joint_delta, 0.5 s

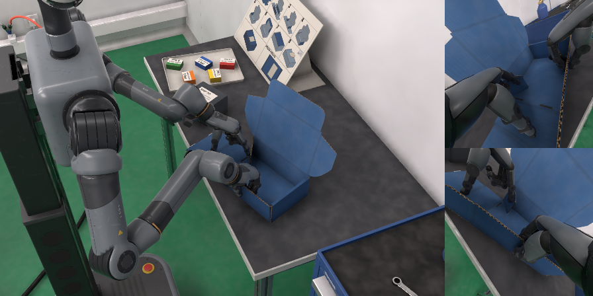R joints -11 32 -31 125 11 -62 17, 437 -148 40, 0 0 -100, 91 41 0, 0, tips 17 39 124, 24 53 125, 6 53 125, -13 52 121. L joints 8 37 -53 117 5 -46 49, 462 10 48, 5 -28 -96, -91 39 -16, 68, tips 17 13 122, 28 -100 125, 6 -44 75, -13 -40 67. Torso joints 763. Base. Camera 51 -1138 1271, 22 67 -70, 94 -33 -2

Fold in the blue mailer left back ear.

R499499499496500501501500t504520492i499489495m500496498r500495497 L515483498479495499498499t500500500i500503501m500500500r500500500 B500500500
